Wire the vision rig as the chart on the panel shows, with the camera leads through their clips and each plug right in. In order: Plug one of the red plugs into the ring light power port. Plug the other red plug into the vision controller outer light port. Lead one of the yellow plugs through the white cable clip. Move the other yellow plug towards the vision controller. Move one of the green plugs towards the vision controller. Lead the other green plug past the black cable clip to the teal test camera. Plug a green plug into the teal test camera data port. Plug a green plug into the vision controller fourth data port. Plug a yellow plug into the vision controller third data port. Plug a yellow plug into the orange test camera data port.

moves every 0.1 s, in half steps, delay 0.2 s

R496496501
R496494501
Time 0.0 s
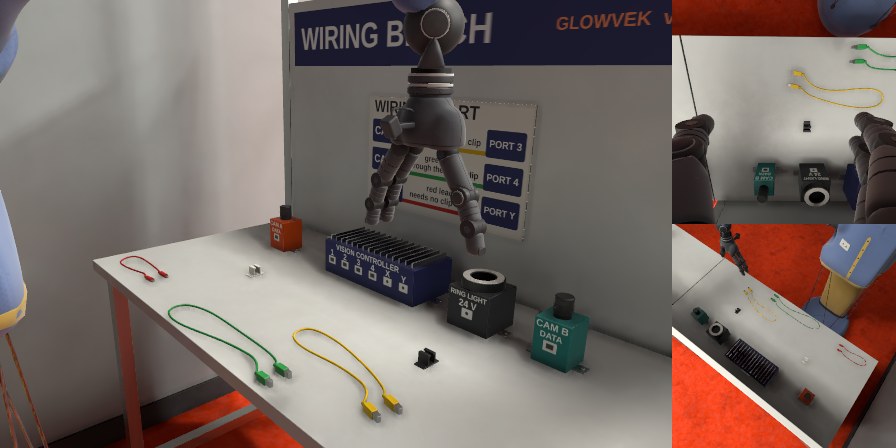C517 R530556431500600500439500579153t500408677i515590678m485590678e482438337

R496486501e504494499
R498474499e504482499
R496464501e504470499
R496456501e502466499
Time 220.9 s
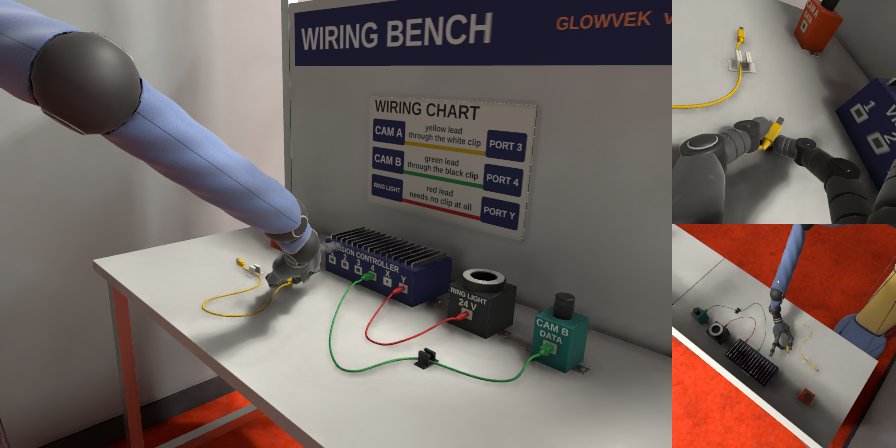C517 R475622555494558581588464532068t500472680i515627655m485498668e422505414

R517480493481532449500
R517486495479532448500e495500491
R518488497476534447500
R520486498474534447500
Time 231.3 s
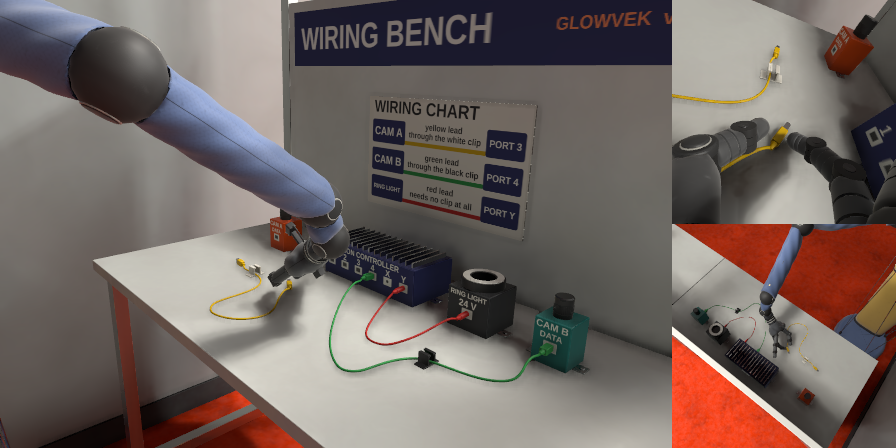C517 R472622554463554575577472558077t500472677i515627655m485514678e428506429

R497516503
R498510501
hold
R496498499
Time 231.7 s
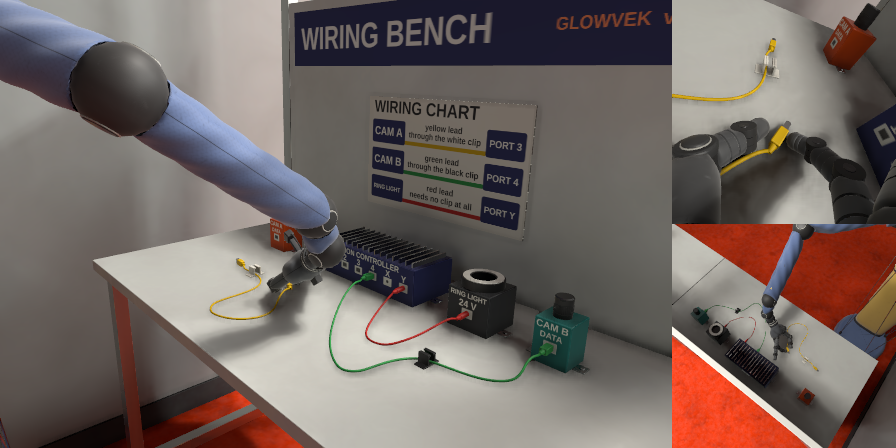C517 R472626555465554576578472556076t500472677i515627655m485514678e427509431

R496498499
hold
hold
Rt500500499
Rt500502500m500484493
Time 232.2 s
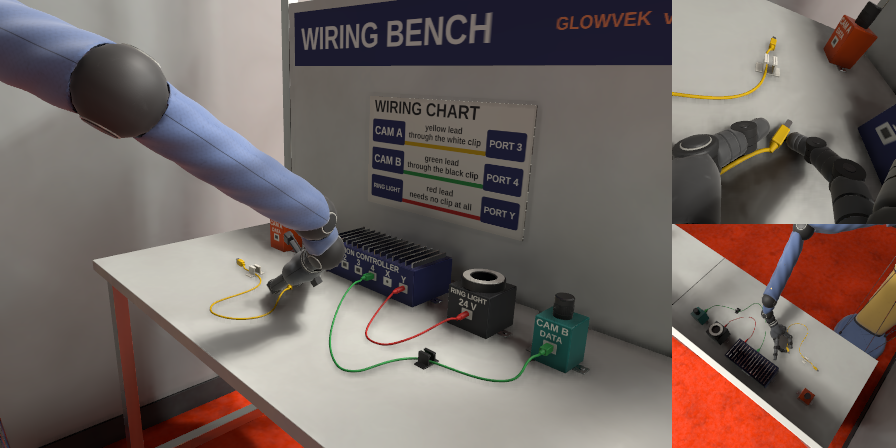C517 R472626555465554576578472556076t500472677i515627655m485514678e427509431

Rt500511500
R498496501499500498500t500515500m500486493
Rt500514499m500490493
Rt500513497m500487492
Rt500511495
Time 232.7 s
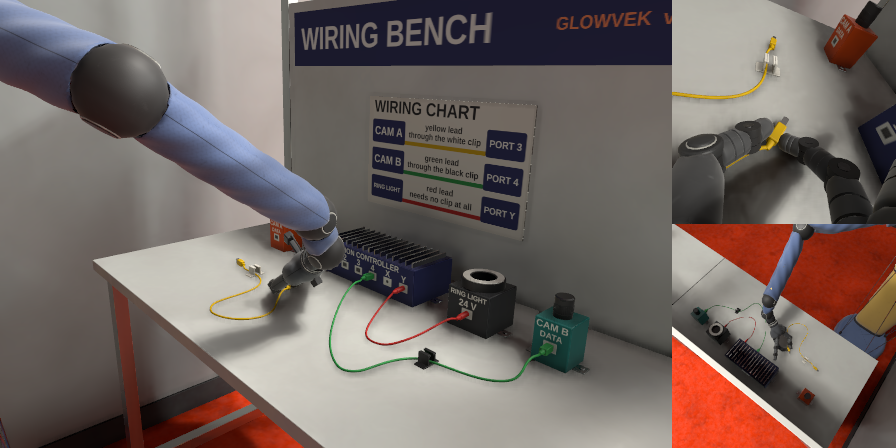C517 R472627556465554576578471556065t500479678i515627655m485505674e427509431

Rt500508494
Rt500503495
Rt500501495
hold
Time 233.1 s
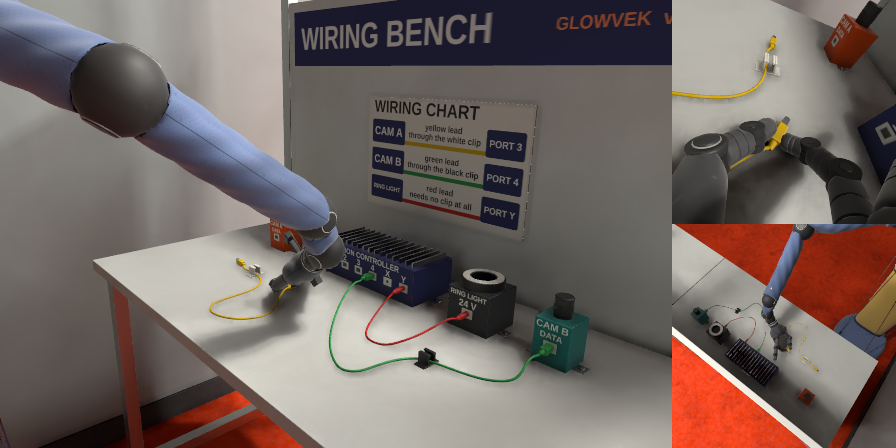C517 R472627556465554576578471556064t500480677i515627655m485505673e427509430

hold
R496496499
R496494499
hold
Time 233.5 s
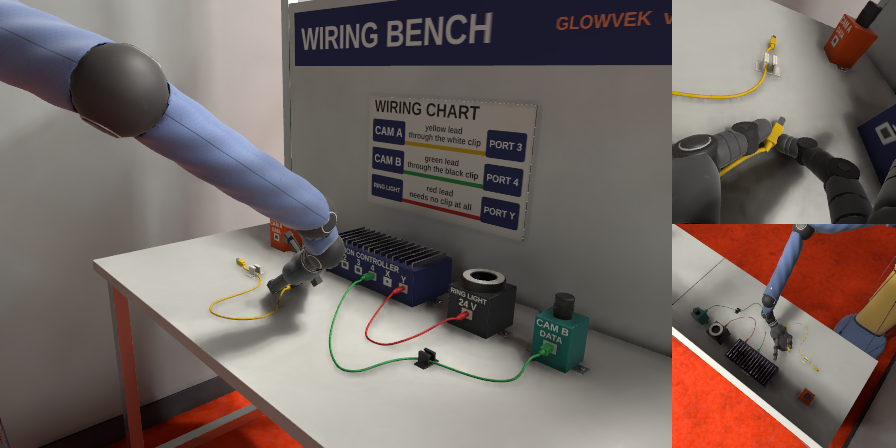C517 R472627556465554576578471556067t500475674i515627655m485501671e427509430

hold
hold
Rt500501502m500493494
Rt500506503m500490492
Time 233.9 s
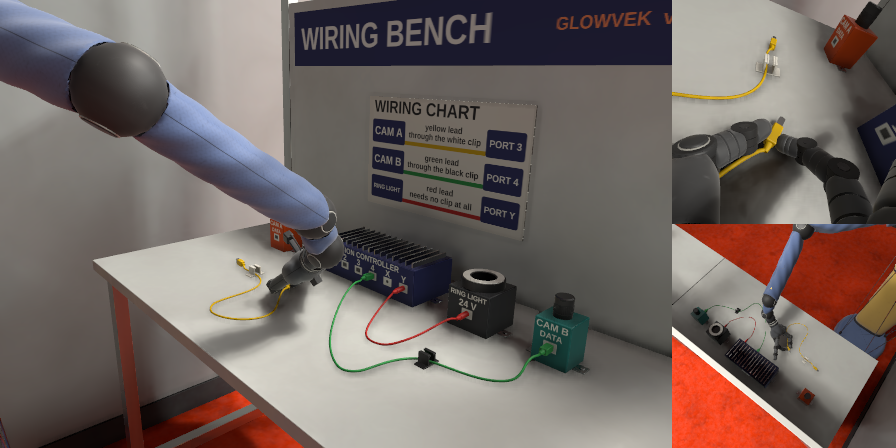C517 R471626555465554576578471556067t500475674i515627655m485501671e427509430

Rm500491493
Rt500509501m500493496
Rm500493496
hold
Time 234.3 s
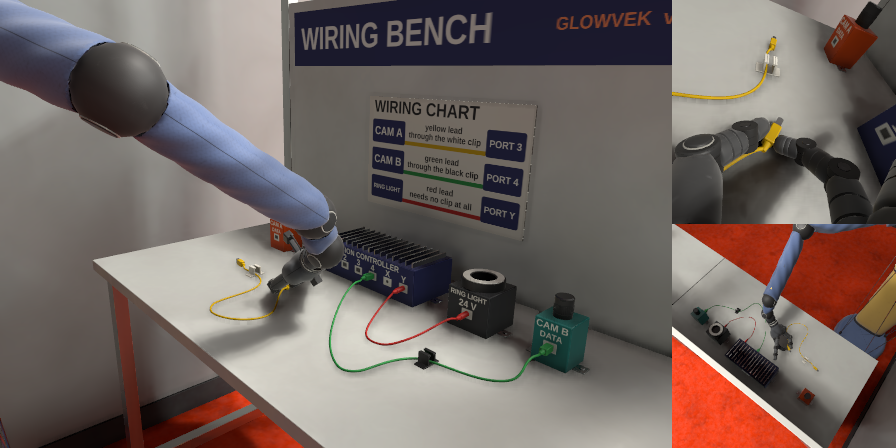C517 R471626555465554576578471556068t500473679i515627655m485500669e427509430

hold
hold
hold
Rt500513494m500488491
Rt500518492m500487491
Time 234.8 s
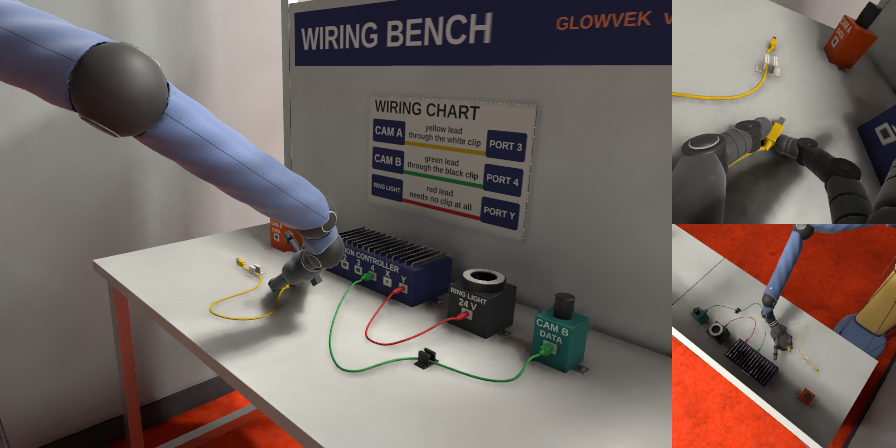C517 R471626555465554576578471556067t500474680i515627655m485501670e427509430

Rt500521491
Rt500525488
Rt500528487
hold
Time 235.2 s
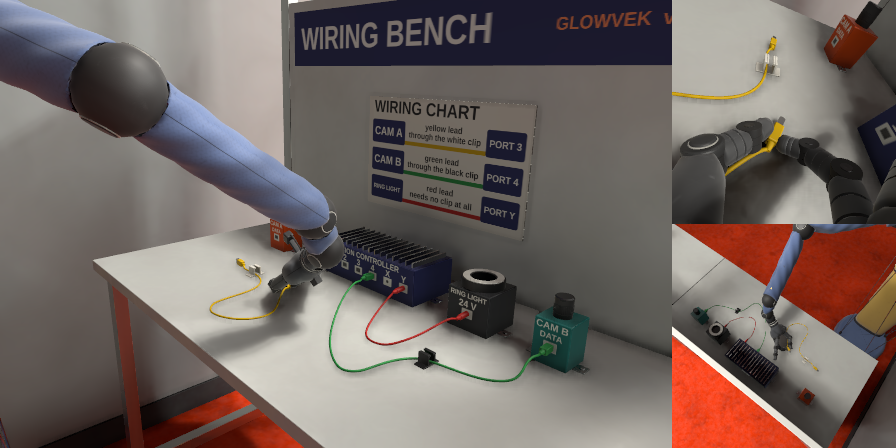C517 R471626555465554576578471556065t500478677i515627655m485503670e427509430

hold
hold
hold
hold
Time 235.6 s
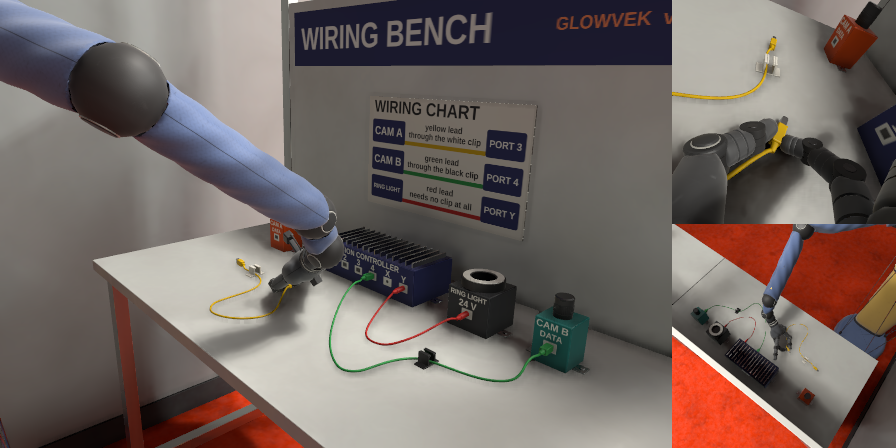C517 R471626555465554576578471556063t500482676i515627655m485506670e427509430

Rt500491500m500498501
Rt500485499m500518507
hold
Rt500489499m500519506
Rt500500501m500502502
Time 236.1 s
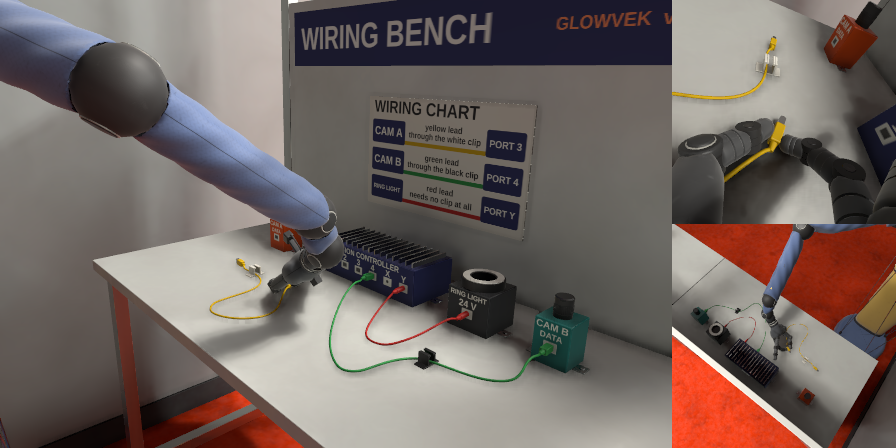C517 R471626555465554576578471556076t500472676i515627655m485513674e427509430

Rt500506501m500494500
Rt500510501m500491499
hold
Rm500497500
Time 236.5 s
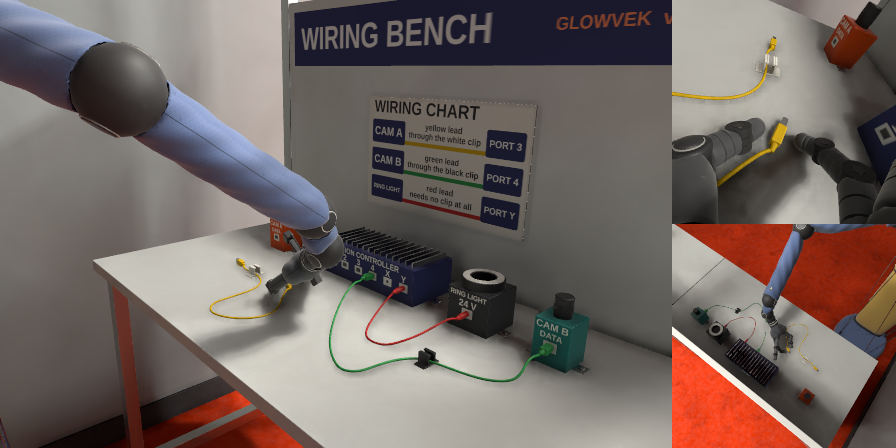C517 R471626555465554576578471556081t500471676i515627655m485520677e427509430

Rm500498501
hold
hold
R496494501500486500500
R496494501500472500500
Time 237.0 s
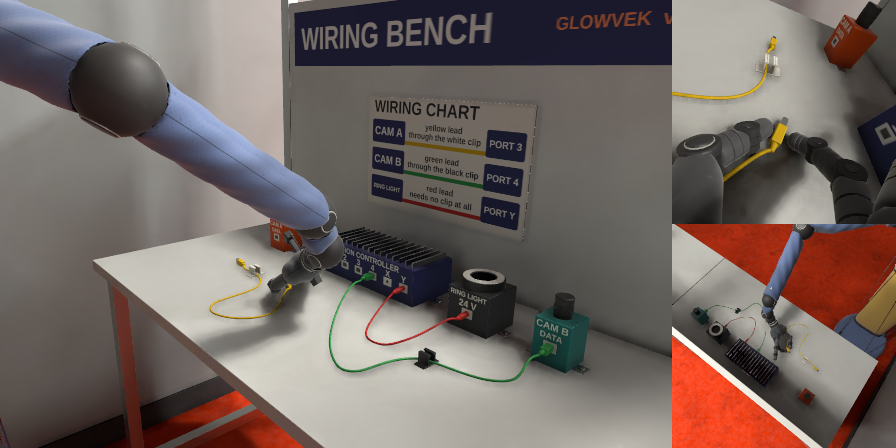C517 R471626555465554576578471556073t500476676i515627655m485515678e427509430

R500494506500464500500
R501496504498464501500
R501496504498474501500
R498498501499484498500
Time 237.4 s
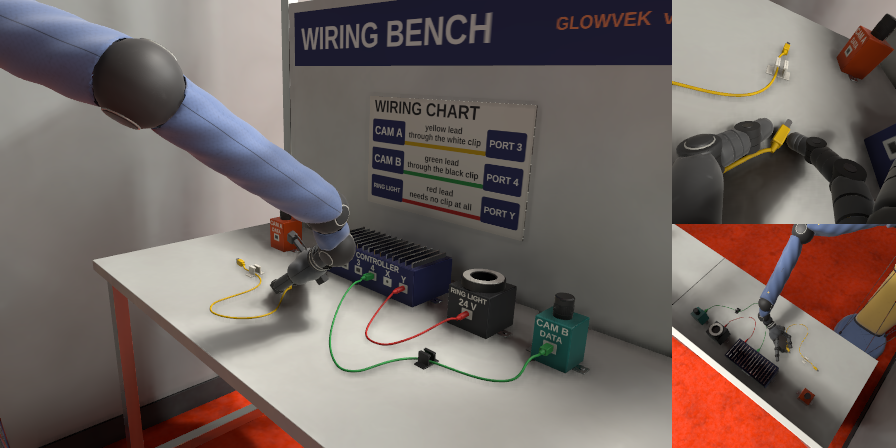C517 R471626555451554568565471570072t500476676i515627655m485514678e433505448

hold
R496496499500496500500
R498496501498498501500
hold
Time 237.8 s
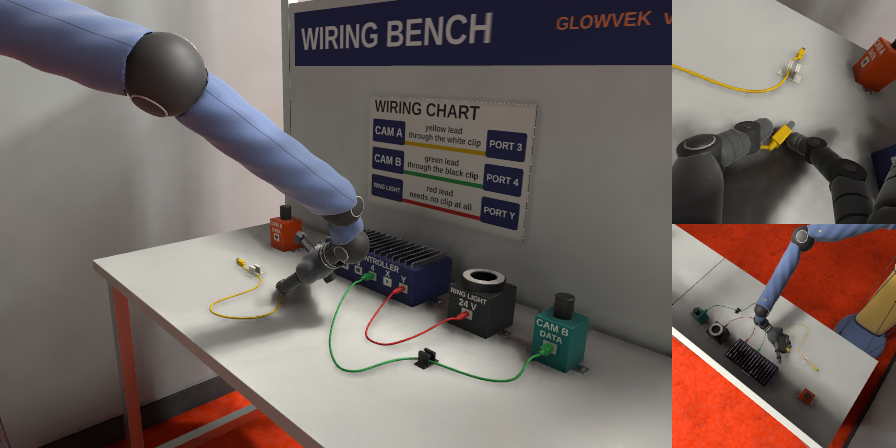C517 R471627555444554563558471576072t500476676i515627655m485514678e435504454

hold
hold
hold
Rt500504501m500485493
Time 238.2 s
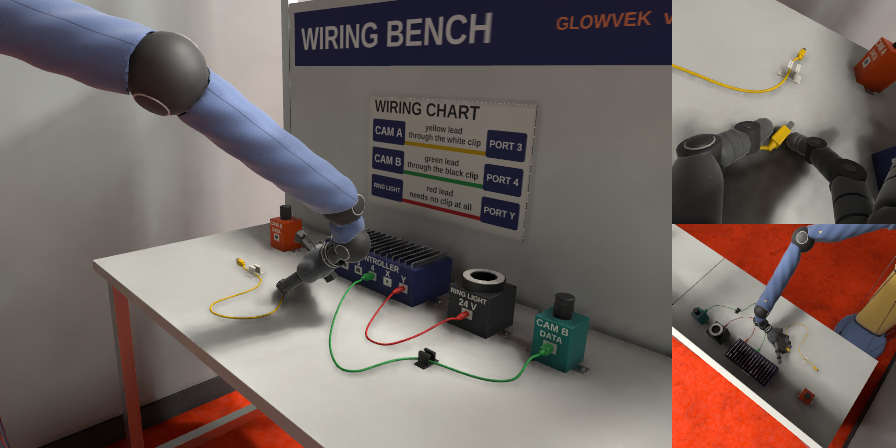C517 R471627555444555562557471577072t500476676i515627655m485514678e435504456

Rt500502500m500483492
Rm500485492
Rm500483490
Rt500503498m500483489
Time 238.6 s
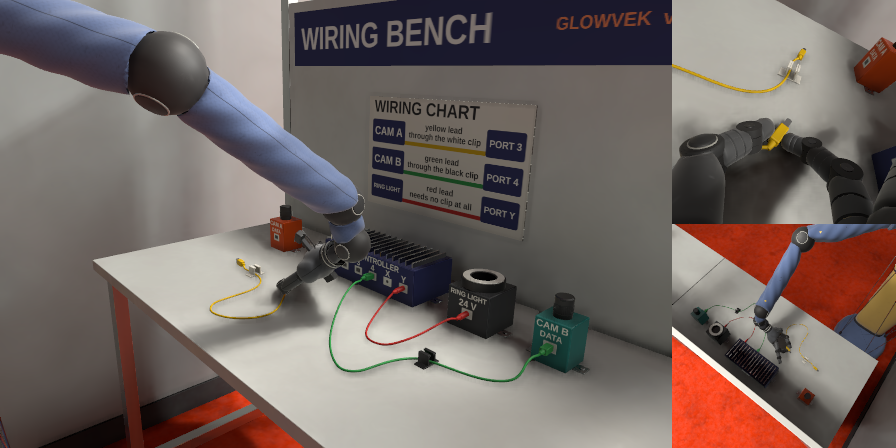C517 R471627555444555562557471577067t500477677i515627655m485505674e435503456

Rt500506497m500483489
Rt500510496m500483489
Rt500514496m500483489
Rt500517496
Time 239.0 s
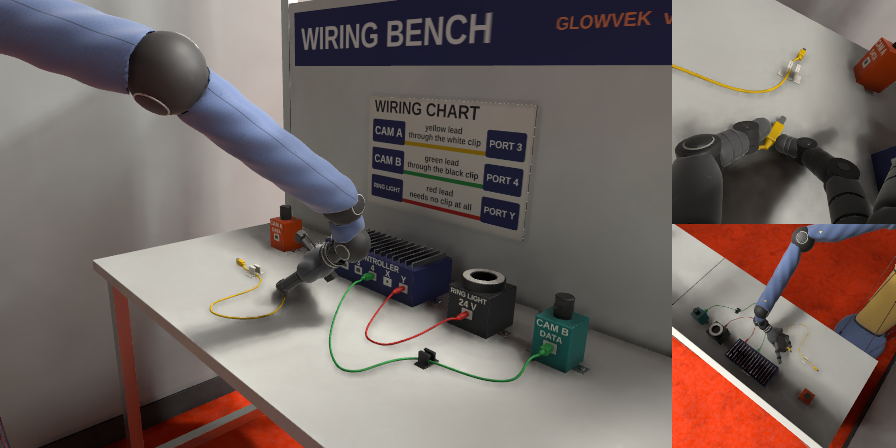C517 R471626555444555562557471577068t500474677i515627655m485501671e435503456

hold
hold
Rt500504499
Rt500505498
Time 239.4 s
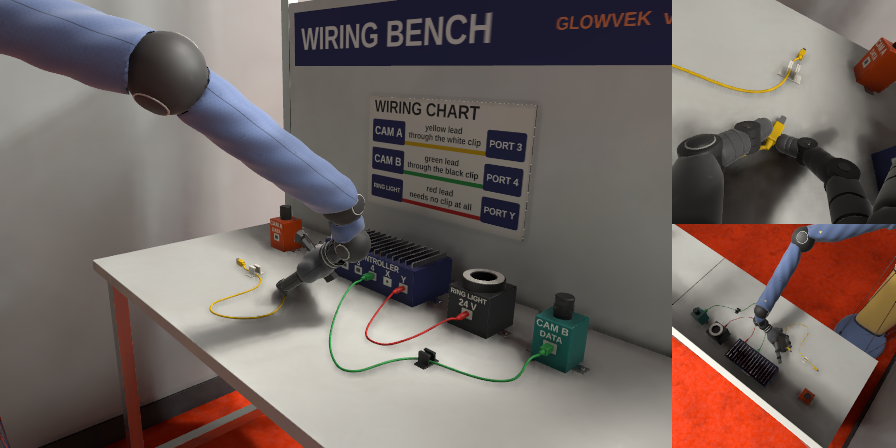C517 R471626555444555562557471577066t500476677i515627655m485502671e435503455

R496496501t500507497
R496492499t500511496
R496484499501504496500t500515495
R499474496499510490500t500518494
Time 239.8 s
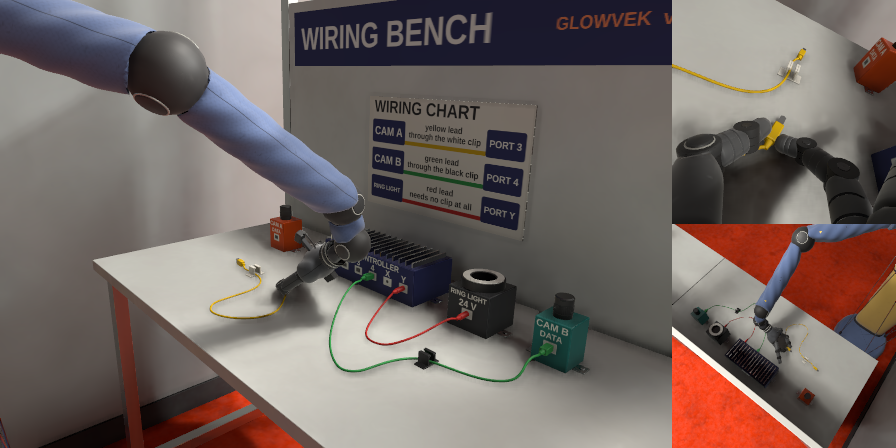C517 R471626555444555562557471577067t500474677i515627655m485500671e435503455

R502472491498518480500
R505472490499526469500e479484385
R509476489498534463500e471478379
R512478490498540457500e466480385
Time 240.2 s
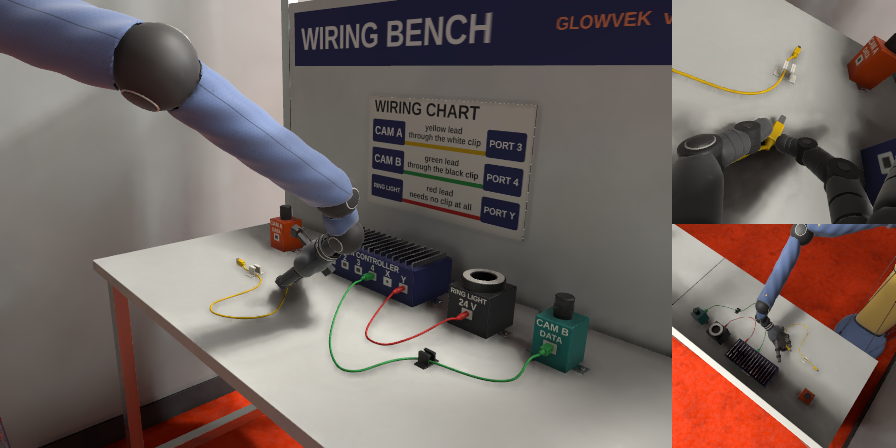C517 R472623554456561566561466572066t500476677i515627655m485502671e432499436

R512484490499542454500e464484398
R512486490499542452500
R510486491496544451500
R510486493496546449500
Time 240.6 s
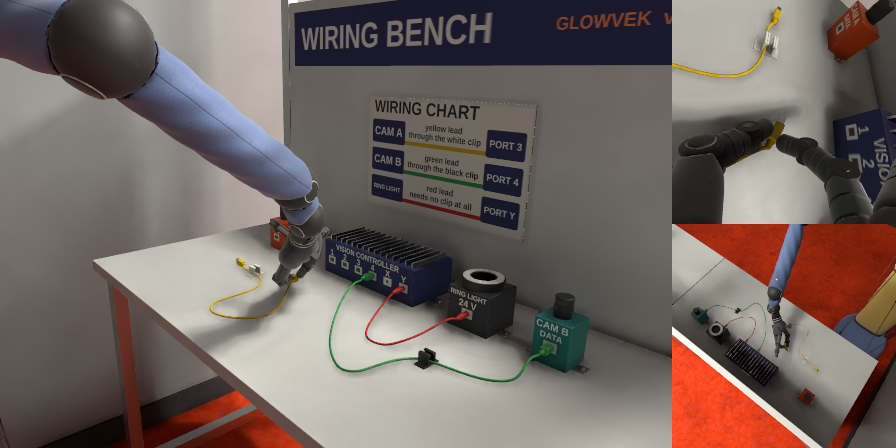C517 R476619552496570572565447555066t500477677i515627655m485502671e425495414

R512488492496544449500
R515492496494542450500
R518494499491542448500
R525498507482540445500e510564562
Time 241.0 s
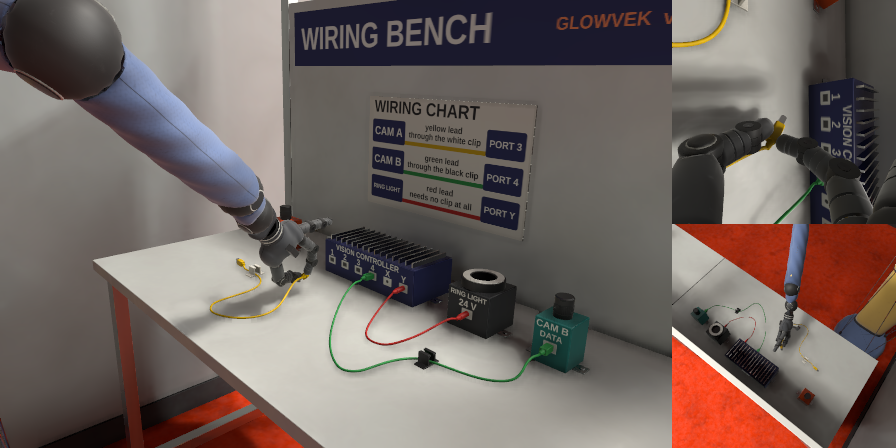C517 R481617550542566563557427538066t500477677i515627655m485502671e421498409

R536502515473538443500e518576597
R543504527466534447500e521580623
R546510530459530454500e524568641
R545508533462524461500
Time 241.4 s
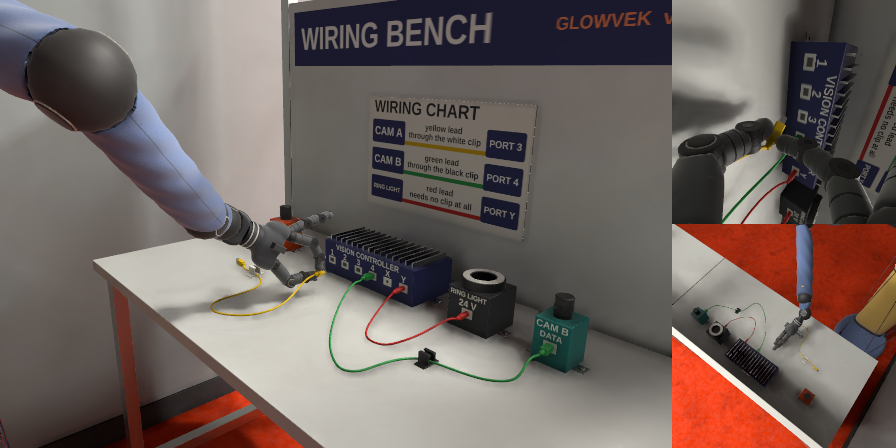C517 R490617551578550538536415538065t500477677i515627655m485502671e424511425

R541506532468520468500
R531502526477516478500
R519498522488510489500
R507498510494504495500
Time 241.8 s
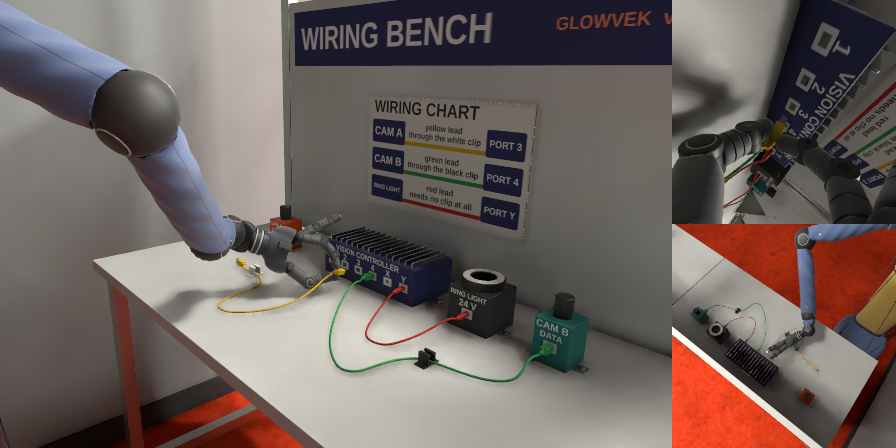C517 R500619557593535514522419554065t500477677i515627655m485502671e428519450

R501496504
hold
hold
R497498503
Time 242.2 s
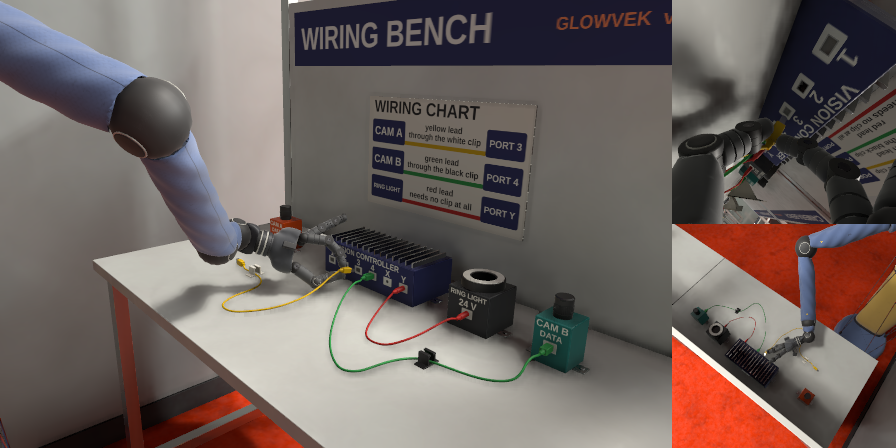C517 R502619559594533510521421557065t500477677i515627655m485502671e429520454

R502500506498500501500t500502499
R507500508496500501500t500504499
R507500508497500503500t500506499
R504498507t500512497
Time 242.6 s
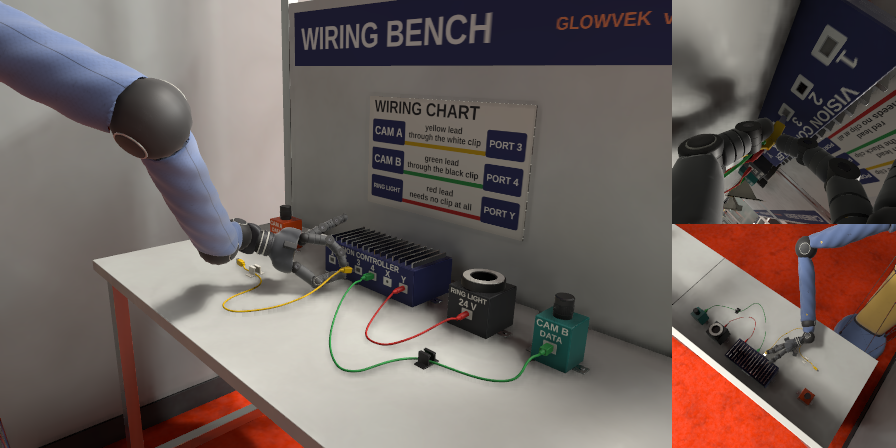C517 R503619560594533510522421558067t500474677i515627655m485500671e428521454

Rt500517494
Rt500522492
R498496501
hold
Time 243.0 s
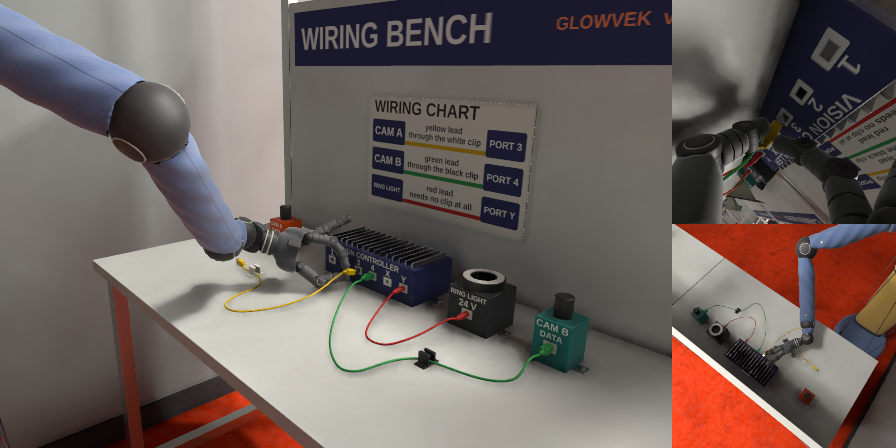C517 R504620561593534509523422558067t500473678i515627655m485499670e428521454

Rt500506498
Rt500508497
Rt500510496
Rt500515494
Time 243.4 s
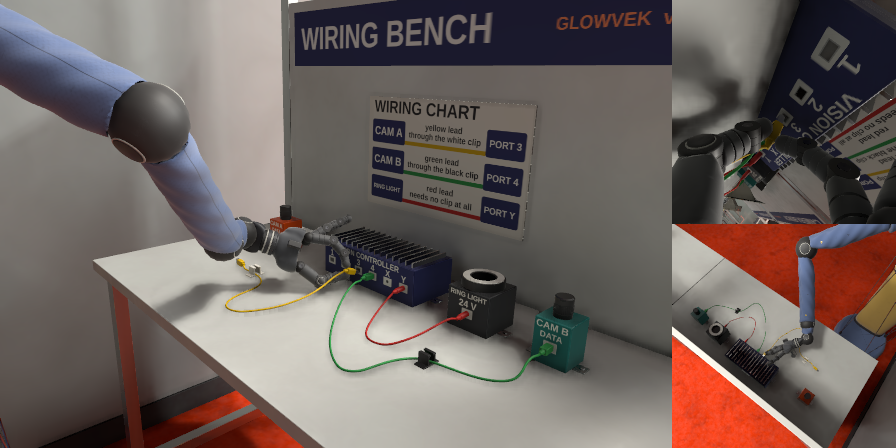C517 R504620561593534510523422558067t500474678i515627655m485500670e428521454

R498494501t500520493
Rt500523491
R501492502
R501492502
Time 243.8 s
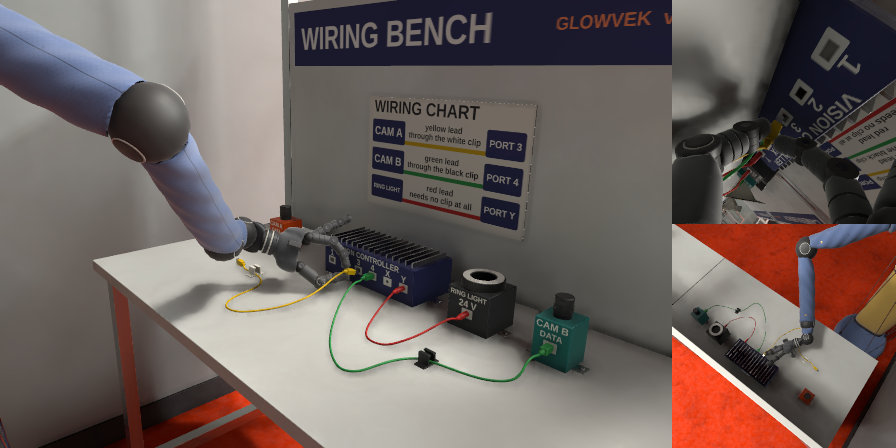C517 R505620561593534510523422558067t500474677i515627655m485500670e428521454

R501494502
R501494504
R503494503
R503496503
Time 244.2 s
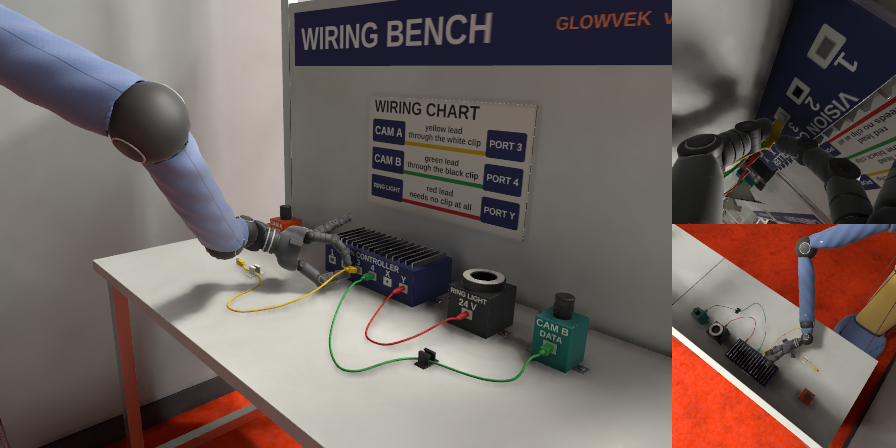C517 R505619561593534510523422558066t500476677i515627655m485501670e428521454

R505496503
R506496505
Rt500503500
Rt500504500
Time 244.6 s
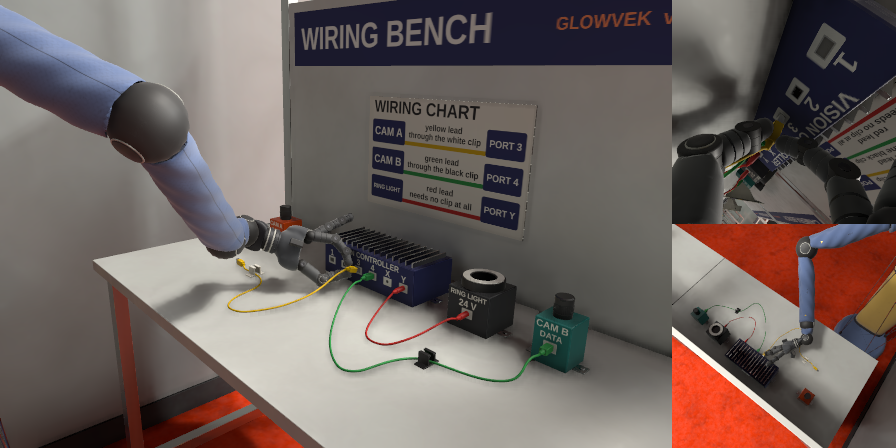C517 R506619561593535509523422559065t500477677i515627655m485501670e428522454

Rt500507500
Rt500514497
Rt500521493
Rt500525491
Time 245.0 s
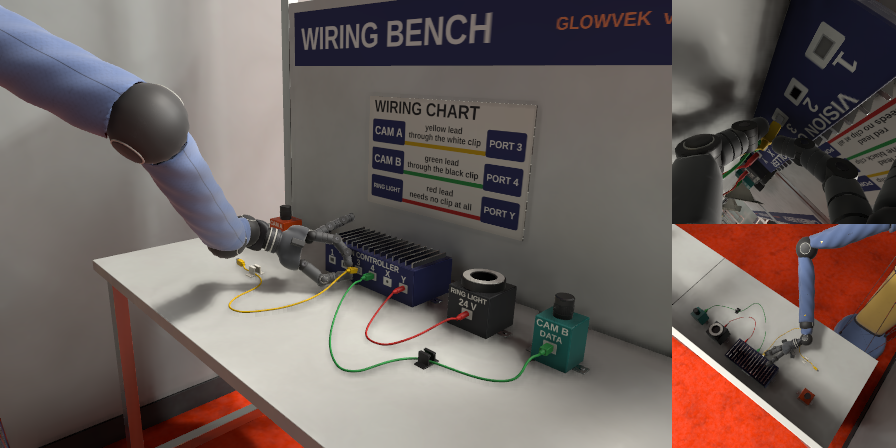C517 R506619562593535509523422559069t500471679i515627655m485497668e428522454

hold
hold
hold
R501496504
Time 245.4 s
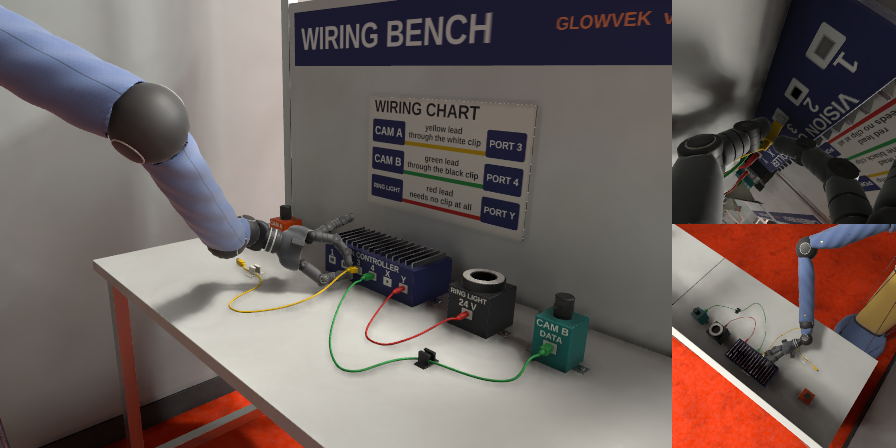C517 R506619562593534509523422559067t500474678i515627655m485499669e428522454

hold
R499498504t500505497
R500500506t500509496
R500502506t500513494
R499504504t500520491
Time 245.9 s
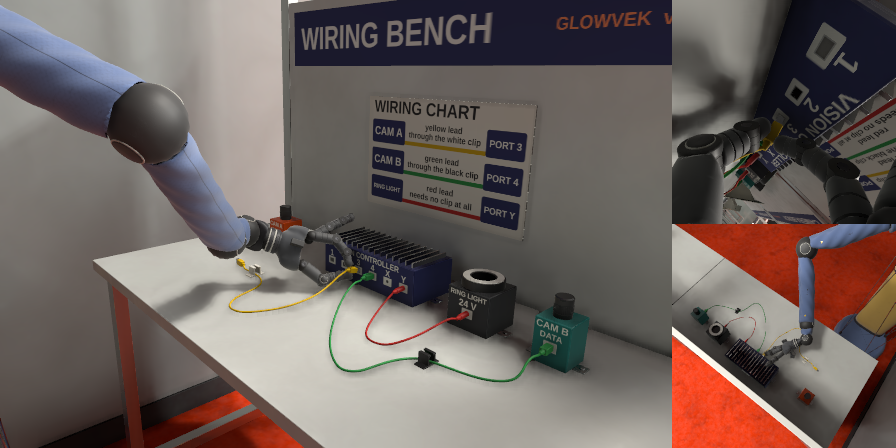C517 R506619562593534509523422559069t500471678i515627655m485498668e428522454

Rt500524490
Rt500528489
hold
hold
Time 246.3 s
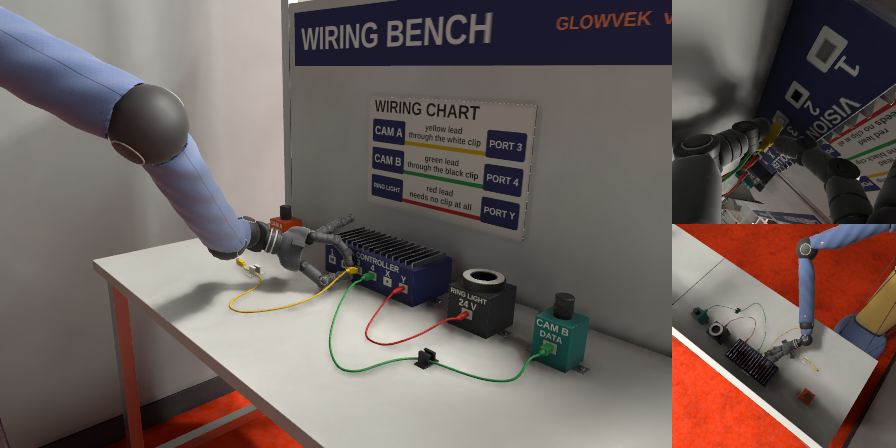C517 R507620562594534509522422558067t500475677i515627655m485501670e428523455

hold
hold
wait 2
R499500504499498502500
R499502504497498503500
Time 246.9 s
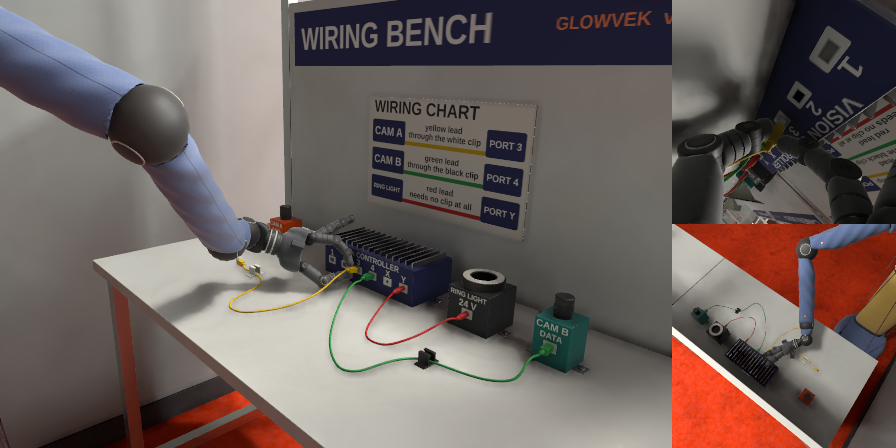C517 R506620562594534509523422559065t500477676i515627655m485503670e427523455

R499504504495500506500
R500506506
R499506504499498504500
R499504504
